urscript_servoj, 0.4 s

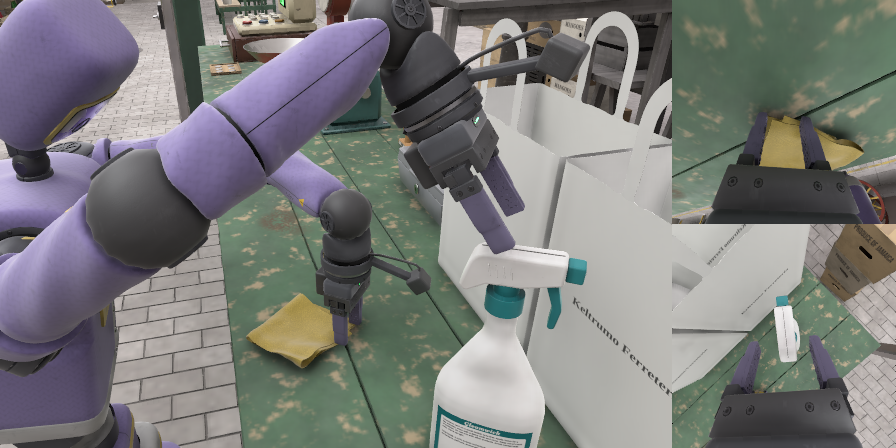R joints 144 33 -113 56 -90 94 -128, 489 -283 296, 46 -35 -82, -60 -80 0, 56. L joints 106 -1 -102 66 -78 82 -155, 414 -56 15, 0 -1 -100, -64 -77 0, 37. Torso joints 264. Camera 266 -626 509, 20 85 -49, 97 -24 -2
servoj([2.5182, 0.5736, -1.9675, 0.9809, -1.5709, 1.6384, -2.2418]) # right
rq_move(44) # right
servoj([1.8497, -0.0094, -1.7859, 1.1555, -1.3587, 1.4225, -2.6991]) # left
rq_move(115) # left
set_torso([0.264])

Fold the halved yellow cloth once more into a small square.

servoj([2.5132, 0.5669, -1.9675, 0.9694, -1.5705, 1.6367, -2.2463]) # right
servoj([1.8405, -0.0039, -1.7921, 1.1429, -1.3657, 1.4177, -2.7176]) # left
rq_move(166) # left
